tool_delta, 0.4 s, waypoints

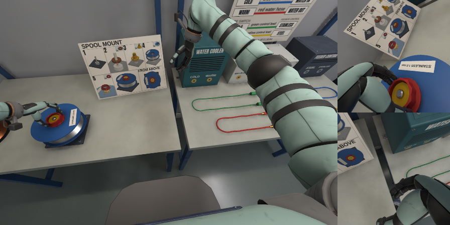R 34 345 480, -67 62 -41, 53 79 32, 50, tips 13 8 105, 20 71 105, 5 71 106. L -498 484 300, 1 100 0, -29 0 -96, 58, tips 13 -3 105, 20 -74 105, 5 -74 105. Base. Camera 610, 1 83 56, 100 -1 0

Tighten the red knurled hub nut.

R500500500500500500499t500501500i500500500m500500500 L500501504500500500483t500496500i500502500m500504500 B500500500
